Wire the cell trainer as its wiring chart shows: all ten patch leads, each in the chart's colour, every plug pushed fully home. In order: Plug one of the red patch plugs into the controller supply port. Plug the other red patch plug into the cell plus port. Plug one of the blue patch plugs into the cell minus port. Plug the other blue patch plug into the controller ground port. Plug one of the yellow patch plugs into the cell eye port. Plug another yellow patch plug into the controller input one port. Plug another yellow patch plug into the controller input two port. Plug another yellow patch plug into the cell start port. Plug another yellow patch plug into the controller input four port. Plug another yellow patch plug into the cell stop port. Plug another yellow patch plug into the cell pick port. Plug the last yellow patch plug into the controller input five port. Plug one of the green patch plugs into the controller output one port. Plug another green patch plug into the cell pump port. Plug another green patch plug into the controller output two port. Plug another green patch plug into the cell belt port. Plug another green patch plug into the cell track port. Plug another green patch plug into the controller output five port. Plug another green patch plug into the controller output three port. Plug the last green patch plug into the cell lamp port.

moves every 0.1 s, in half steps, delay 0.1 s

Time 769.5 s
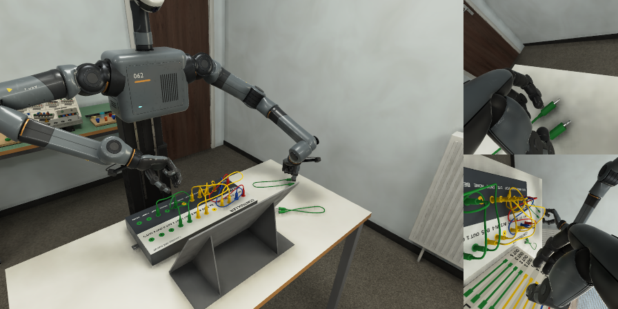C528 R452631443564566461551501586025t517526623i525567625m506567624r487540567e332560428 L576680536500600501508501400014t517475608i526432609m506456575r487460567e526591569

L496520495500488500500t500495499i500504499m500500498r500500499
L499520494501488498500t499502501i500499501m500500501r500500501
L499520494501490498500t500499500i500502500m500499500r500501500
L497520493500494500500t500503501i500498501m500500501r500500501
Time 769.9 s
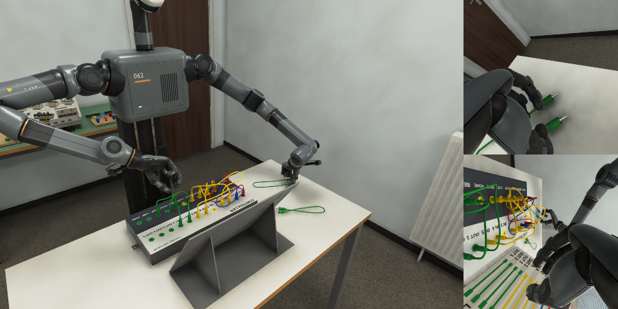C528 R452631443564566461551501586025t517526623i525567625m506567624r487540567e332560428 L576684535501600501517501401008t517471607i526436608m506456574r487460566e526594565

L497520493
L500516493
L502510492
L502508492
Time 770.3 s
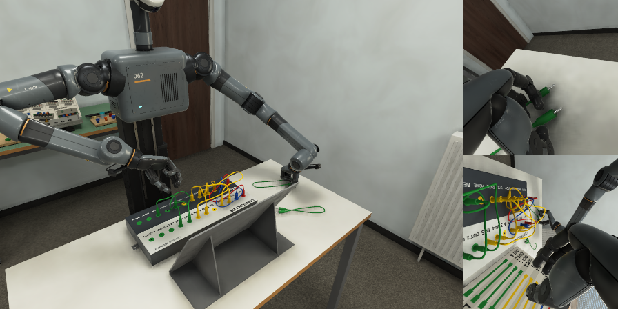C528 R452631443564566461551501586025t517526623i525567625m506567624r487540567e332560428 L575688533500600501519501402012t517473608i526434609m506456575r487460567e525596561

L501508494
L502508492
L502506492
L501506494
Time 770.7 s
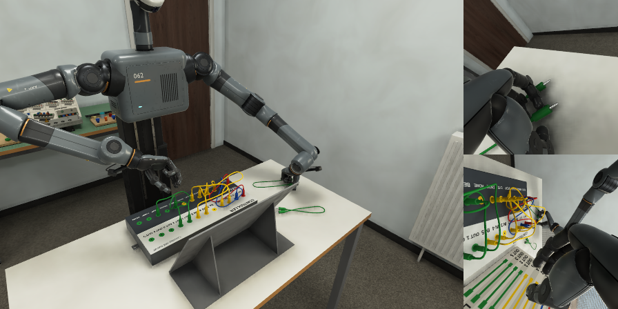C528 R452631443564566461551501586025t517526623i525567625m506567624r487540567e332560428 L576690532501600501519501402012t517473607i526434609m506456575r487460567e525596557

L500506496
L500506496
hold
Li500501501
